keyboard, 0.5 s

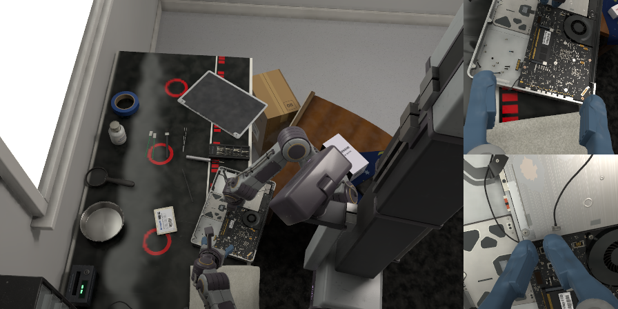R 73 1447 701, 7 98 20, 96 -2 -27, 6. L 10 1337 499, 20 70 69, 96 0 -29, 72. Base. Camera 1491, 4 85 53, 100 -4 0

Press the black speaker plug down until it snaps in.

R> a11 f2 w14 k20 q4 j4 z2
